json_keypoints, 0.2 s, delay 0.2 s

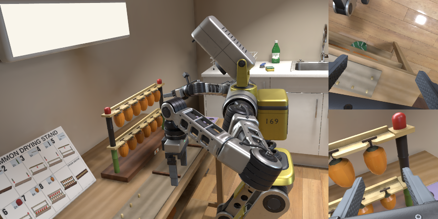R 457 -321 1062, 90 -37 -24, -38 -93 0, 62. L 221 400 1013, 0 0 -100, 0 100 0, 110. Base. Camera -10 1175 1489, 30 -90 -31, -95 -29 -9
{"right": {"points": [348.8, -277.3, 1090.7, 472.1, -283.7, 1061.7, 441.2, -359.2, 1061.8]}, "left": {"points": [220.9, 400.0, 1133.4, 220.7, 465.0, 1013.4, 220.7, 335.0, 1013.4]}, "base": [0.0, 0.0, 0.000]}

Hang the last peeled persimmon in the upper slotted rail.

{"right": {"points": [348.0, -277.3, 1091.0, 471.2, -283.6, 1062.2, 440.4, -359.1, 1062.2]}, "left": {"points": [219.8, 399.8, 1133.7, 219.8, 464.8, 1013.7, 219.8, 334.8, 1013.7]}, "base": [-66.5, 0.0, 0.000]}
